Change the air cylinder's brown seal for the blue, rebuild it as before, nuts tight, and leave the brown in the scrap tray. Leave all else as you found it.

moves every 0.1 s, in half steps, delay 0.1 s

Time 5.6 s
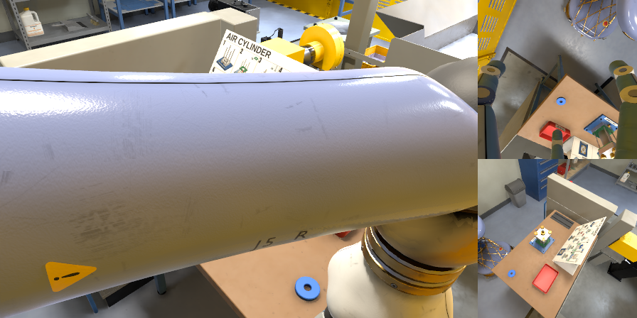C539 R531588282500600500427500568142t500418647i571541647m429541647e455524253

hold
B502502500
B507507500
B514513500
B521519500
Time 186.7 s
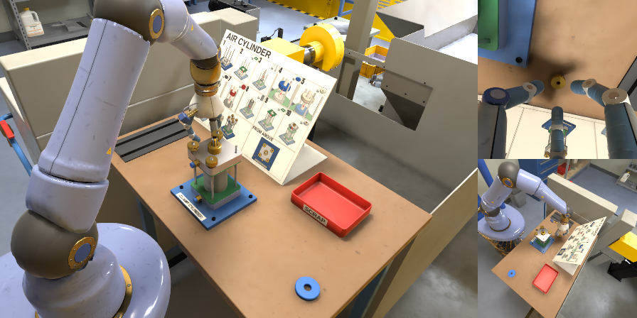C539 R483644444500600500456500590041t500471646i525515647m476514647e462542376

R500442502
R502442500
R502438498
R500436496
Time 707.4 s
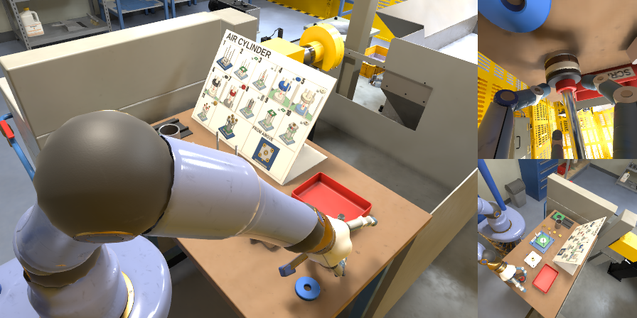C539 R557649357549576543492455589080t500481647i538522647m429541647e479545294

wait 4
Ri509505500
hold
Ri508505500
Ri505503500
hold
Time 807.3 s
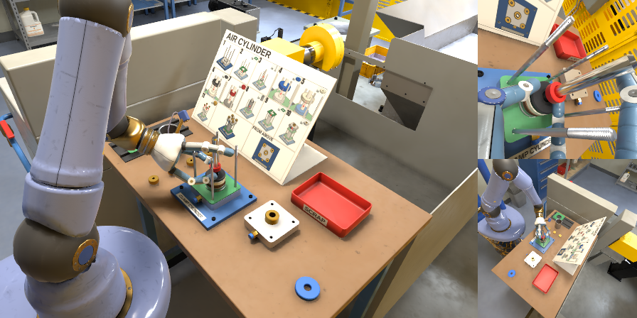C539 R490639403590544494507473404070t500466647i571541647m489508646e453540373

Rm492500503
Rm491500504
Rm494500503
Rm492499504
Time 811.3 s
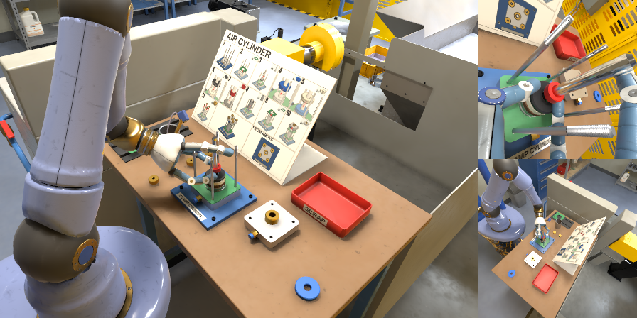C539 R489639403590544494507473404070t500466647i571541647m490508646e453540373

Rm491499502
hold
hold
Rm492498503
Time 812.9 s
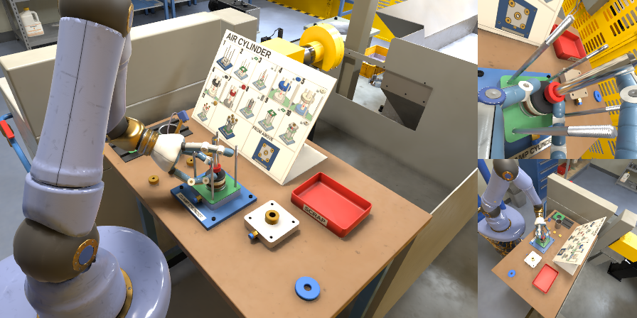C539 R489639403590544495507473404070t500466647i571541647m490508645e453540373

R502498498
R502496498m492498503
R502498500m493500502
R500498500m494501502
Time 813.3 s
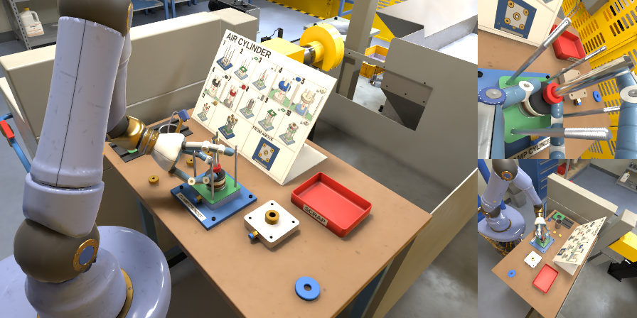C539 R490638403590544494507473404070t500466647i571541647m487506646e453540373

Rm494503503
R500500500m495503502
Rm496504502
Rm497505502
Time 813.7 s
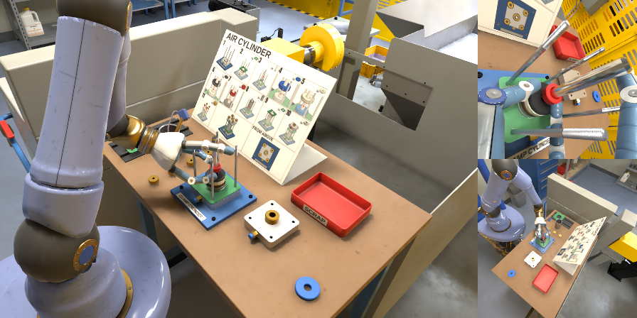C539 R490638403590544494507473404071t500466647i571541647m486507646e453539372

Rm497504501
Rm497501500
Rm495498500
Rm495497500
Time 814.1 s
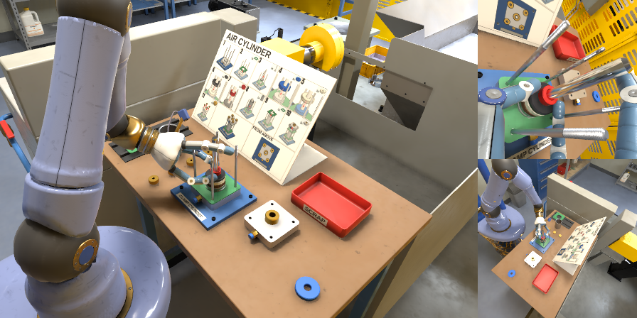C539 R490638403590544494507473404073t500466647i571541647m485510646e453539372

Rm495497500
Rm494497500
hold
Rm493498501
Rm492498502
hold
Rm493498502
hold
Rm494497502
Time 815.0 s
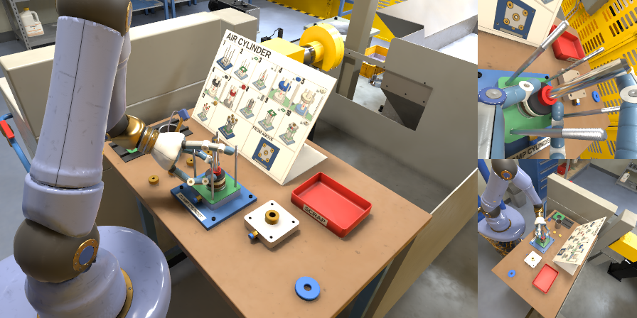C539 R490638403590544494507473404073t500466647i571541647m484509646e453539372

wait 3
Rm493498502
Rm492498502
Rm492499502
Rm491499502
hold
hold
R502498500
R502494500
R500490498
R500490500m495499501
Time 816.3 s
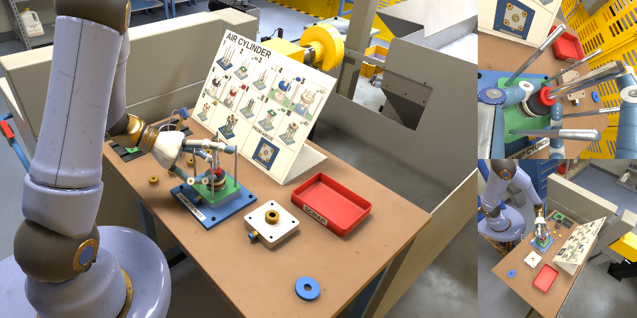C539 R490637403590544494507473404076t500466647i571541647m479509647e452538371

R500494500m499499500
Rm504500499
Rm506501499
hold
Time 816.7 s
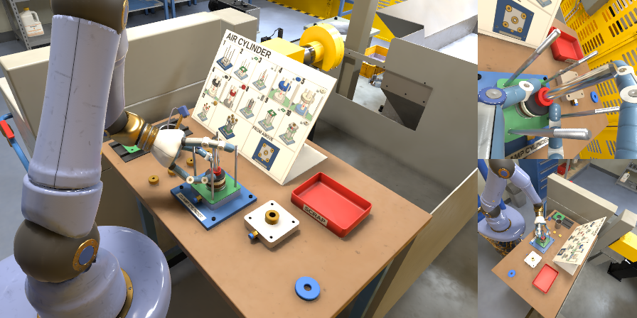C539 R490636403590544494507473404075t500466647i571541647m480509647e452538370

Rt500493500m498504500
Rt500492501m498503500
Rt500492501m497502500
Rt500492500m498501500
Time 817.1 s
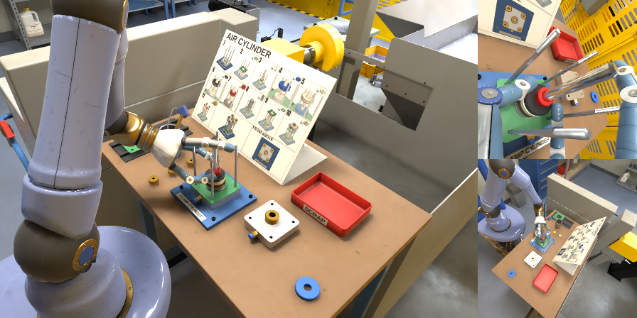C539 R490636403590544494507473404081t500459647i571541647m480512647e452538370

Rt500493500
Rt500494499
Rt500496500
hold
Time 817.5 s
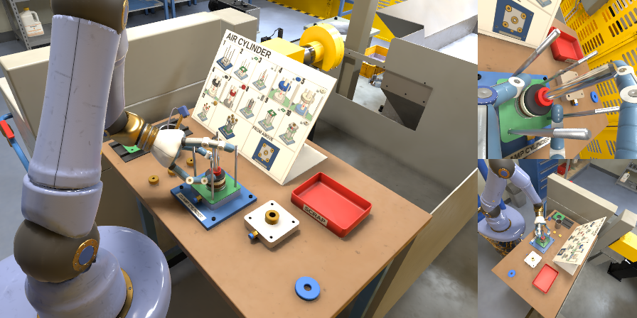C539 R490636403590544494507473404088t500450647i571541647m478512647e452538370

Rt500499500
Rt500498499
Rt500497499
Rt500497499
Rt500497499
Rt500497500
R500500498
R502502496t500498502
R503506494t500500502
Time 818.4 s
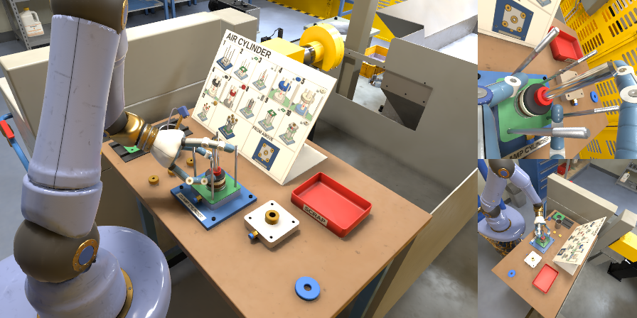C539 R490636403590544494507473404090t500448646i571541647m478512647e452538370

R501510494t500502502
R500512496t500502500
R500512498t500501499
R498512500
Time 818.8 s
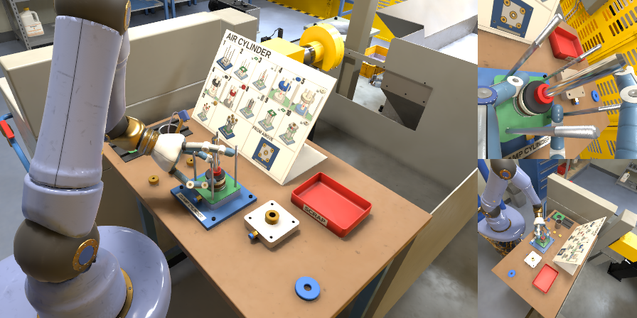C539 R490639402590544494507473404088t500450647i571541647m478512647e453539372

R498510502
R500510502
R500512500
R500510500
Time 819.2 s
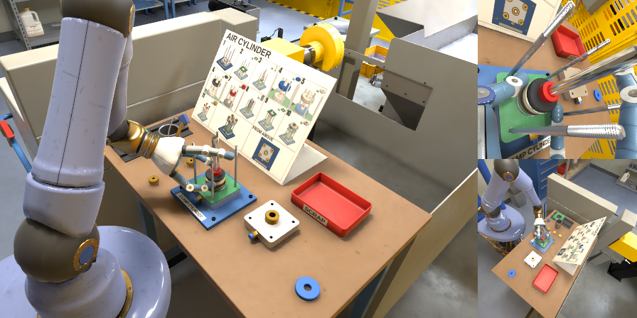C539 R490641402590544494507473404089t500449647i571541647m478512647e453541375

R502508500
R502508498
hold
hold
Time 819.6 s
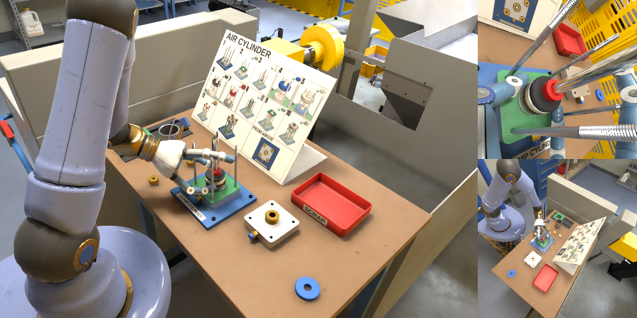C539 R490643402590544494507473404089t500449647i571541647m478512647e454542376

hold
Rt500504500m503498500
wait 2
Rm504498499
Rt500502499m505497498
Rt500503499m506497498
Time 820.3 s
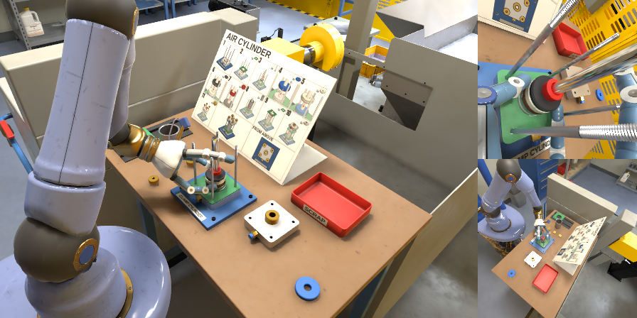C539 R490643402590544494507473404085t500452647i571541647m481511647e454542376

Rt500504499
Rt500505500m505496498
Rm504495498
hold
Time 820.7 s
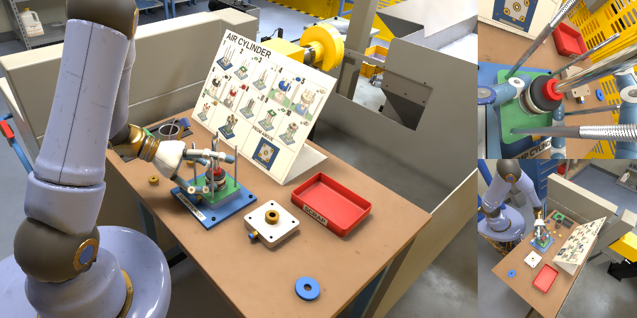C539 R490643402590544494507473404083t500453647i571541647m483512647e454542376

hold
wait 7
R500498500
hold
R500496500
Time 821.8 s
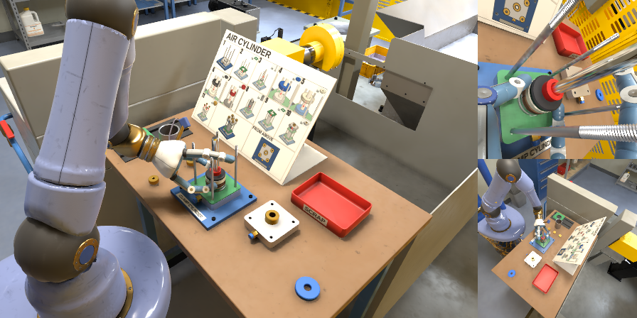C539 R490643402590544494507473404083t500453647i571541647m483512647e454542376

hold
hold
R500498500
hold
hold
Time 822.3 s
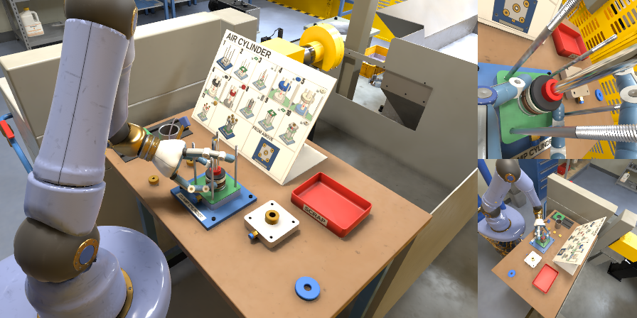C539 R490642402590544494507473404083t500453647i571541647m483512647e454542375

hold
hold
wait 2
R498498500
R500496500
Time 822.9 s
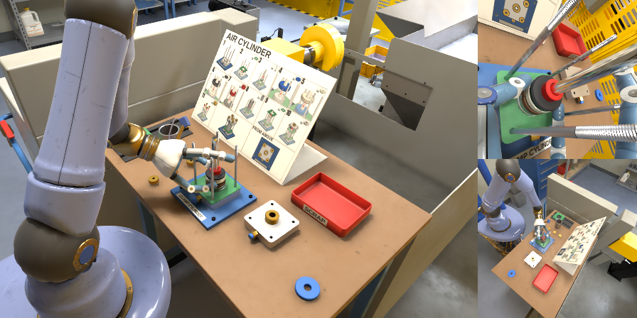C539 R490642402590544494507473404083t500453647i571541647m483512647e454541375

hold
hold
R500498498
hold
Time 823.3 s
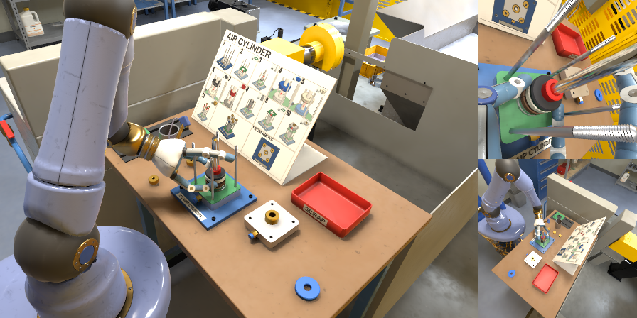C539 R490642402590544494507473404083t500453647i571541647m483511647e454541375

R500498500
hold
hold
hold
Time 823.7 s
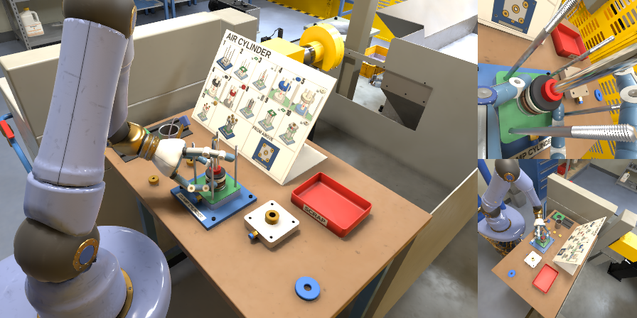C539 R490641402590544494507473404083t500453647i571541647m483511647e454541375

hold
R500496500
R500494500
R500494500
R500492502
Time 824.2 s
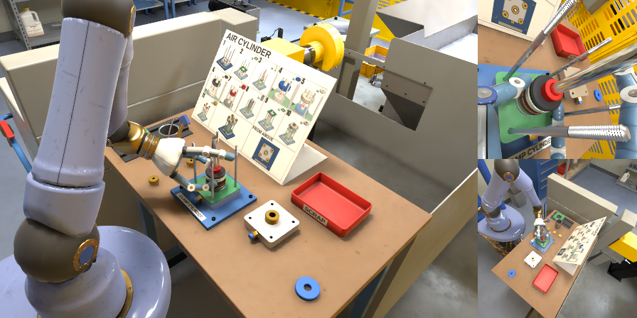C539 R490641402590544494507473404083t500453647i571541647m483511647e453541374

R500490502
R498488500
R498488500
R500488500
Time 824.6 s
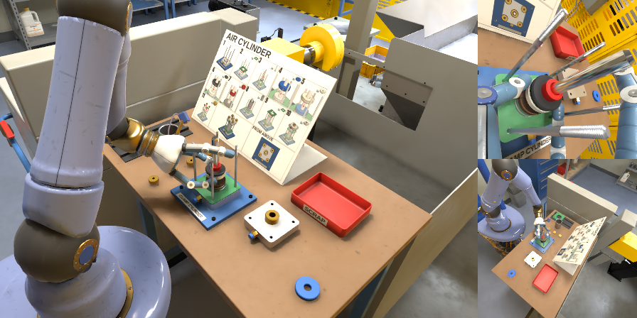C539 R490638402590544494507473404083t500453647i571541647m483511647e453539372

R500488500
R500486500
R500488500
R500488502
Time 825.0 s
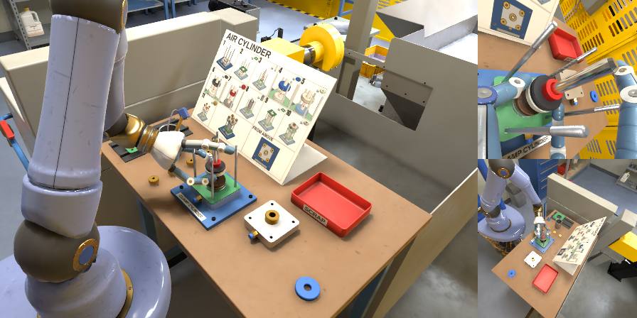C539 R490636402590544494507473404083t500453647i571541647m483511647e452537370

R500488500
R500488498
R502488498
R502488500
